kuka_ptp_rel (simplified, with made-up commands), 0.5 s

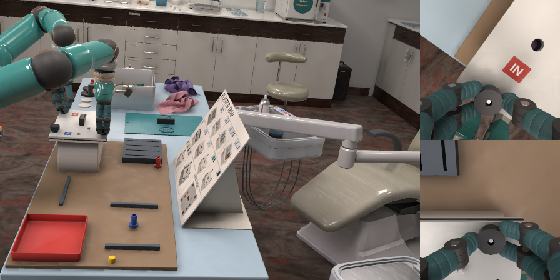R joints 138 35 -89 83 -63 85 -18, 472 51 152, 0 0 -100, 6 -100 0, 17, tips 0 -18 145, 12 17 146, -12 15 146. L joints 136 91 -86 137 -61 88 17, 332 219 152, 0 0 -100, 56 -83 -1, 17, tips 0 19 145, 12 -16 146, -12 -16 146. Torso joints 405. Base. Camera 571 -1431 720, 14 92 -37, 99 -11 10

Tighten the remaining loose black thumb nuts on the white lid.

R: PTP_REL {A1 6.22, A2 -0.48, A3 -9.61, A4 -0.11, A5 7.19, A6 -5.93, A7 55.70}
R: GRIP(1.9)
L: PTP_REL {A1 -4.36, A2 0.05, A3 5.14, A4 0.18, A5 0.08, A6 1.28, A7 -58.72}
L: GRIP(2.6)
